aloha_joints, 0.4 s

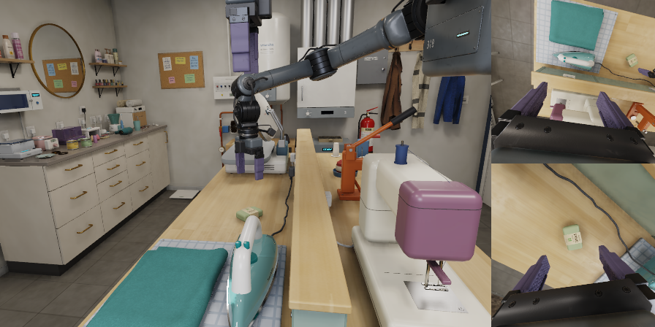R joints 68 42 -83 75 -78 -14 76, 529 -307 163, 0 0 -100, -71 71 0, 94. L joints 132 22 -117 105 -71 35 -10, 460 107 486, 0 0 -100, 0 -100 0, 94. Torso joints 730. Base. Camera 367 678 452, 17 -95 -25, -99 -17 -3
[2.299, 0.388, -2.041, 1.836, -1.233, 0.602, -0.179, 1.00, 1.178, 0.737, -1.443, 1.317, -1.360, -0.240, 1.319, 1.00, 0.730, 0.000, 0.000, 0.000]

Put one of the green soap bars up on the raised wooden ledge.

[2.306, 0.388, -2.037, 1.832, -1.240, 0.612, -0.184, 1.00, 1.183, 0.741, -1.436, 1.329, -1.371, -0.242, 1.327, 1.00, 0.688, 0.000, 0.000, 0.000]
